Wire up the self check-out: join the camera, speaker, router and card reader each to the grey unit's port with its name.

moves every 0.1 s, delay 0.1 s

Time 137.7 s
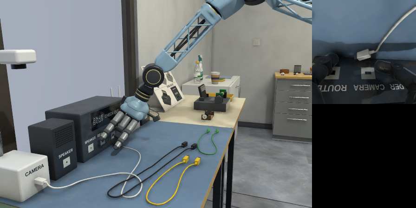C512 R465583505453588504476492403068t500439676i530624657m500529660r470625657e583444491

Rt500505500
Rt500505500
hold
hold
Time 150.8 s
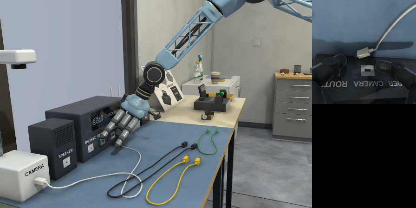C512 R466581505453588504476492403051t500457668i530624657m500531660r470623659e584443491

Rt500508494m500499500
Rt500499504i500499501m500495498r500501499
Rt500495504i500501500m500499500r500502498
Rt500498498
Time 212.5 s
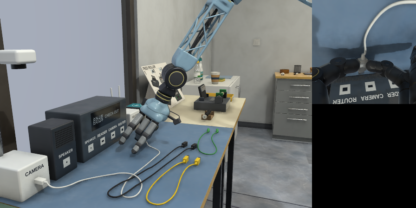C512 R486584498455589504463485408010t500480658i530601674m500513660r470595677e590433488

R499500499498492501500
R500500501499493501500
R500501500499495501500
R499501500499497501500
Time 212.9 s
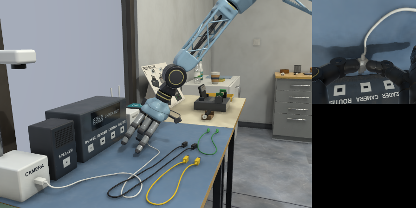C512 R486584498454589498474484405010t500480658i530601674m500513660r470595677e597439498

R500501500499498500500t500507496m500487492
R500501500t500505498m500491495r500499500
R500502499t500504498m500493496
R500504499
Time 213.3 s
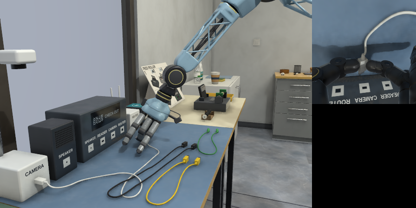C512 R486585498454589496476483404010t500480658i530601674m500513660r470594677e598441500

R500505500
R500505500r500501500
R500504500
hold
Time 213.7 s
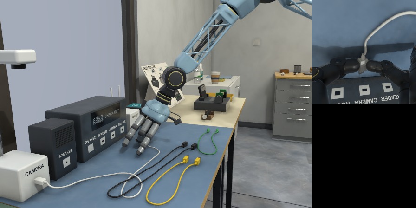C512 R486587498454589496476483404010t500480658i530601674m500513660r470594677e598442500

R501501500
hold
hold
R500500500
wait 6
Rt500502499i500505497m500494497
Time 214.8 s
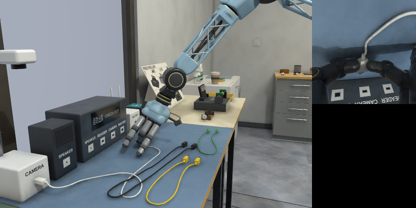C512 R486587498454589496476483404010t500480658i530601674m500514660r470595677e597442500

Rt500501500i500502499m500498499
Rt500499500i500501500m500501500
Ri500499500
Rt500498500m500501500
Rm500501500
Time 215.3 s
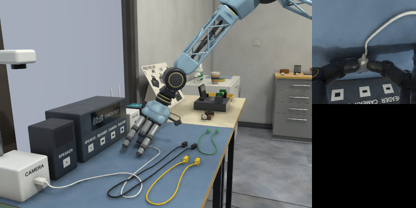C512 R486587498454589496476483404012t500479658i530601674m500515660r470595677e597442500

Rt500496500i500505497m500505500r500505497
Rt500495500i500512493m500507500r500515492
Rt500496500i500516489r500517491
Rt500499500i500514490r500516490
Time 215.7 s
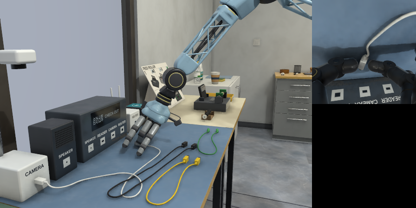C512 R486587498454589496476483404021t500476658i530608670m500520660r470604672e597442500

Ri500511492r500514490
Ri500508493r500511491
Ri500505495r500509493
Ri500504496r500505495
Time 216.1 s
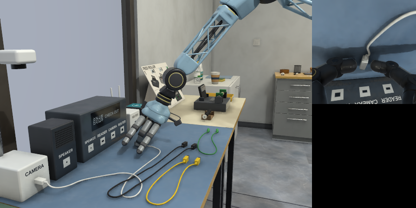C512 R486587498454589496476483404024t500475658i530620661m500522661r470620661e597442500

Ri500503497
Ri500503497
hold
Ri500503497
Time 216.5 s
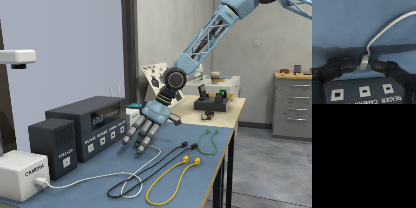C512 R486587498454589496476483404024t500475658i530618663m500522661r470624657e597442500

Ri500503497r500501500
Ri500503497
hold
Ri500505496
Ri500506495
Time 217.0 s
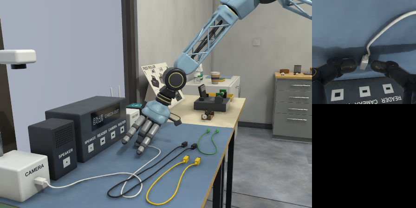C512 R486587498454589496476483404024t500475658i530615665m500522661r470625657e597442500

hold
R500497500i500505496
R500492500i500505496
R500488500i500505496
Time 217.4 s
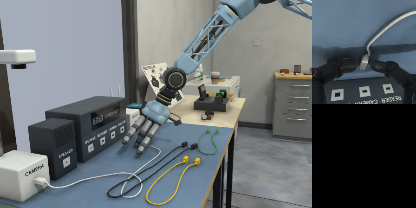C512 R486586498454589496476483404024t500475658i530619662m500522661r470625657e598441500

R500486499i500504496
R500489499
Ri500503497
Ri500505496
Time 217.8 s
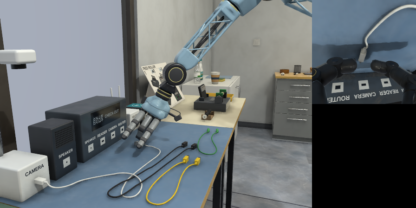C512 R486582498454589496476483404024t500475658i530621661m500522661r470625657e600439500

hold
Ri500503497
Rt500499500m500502500
R499499499t500495500m500505500
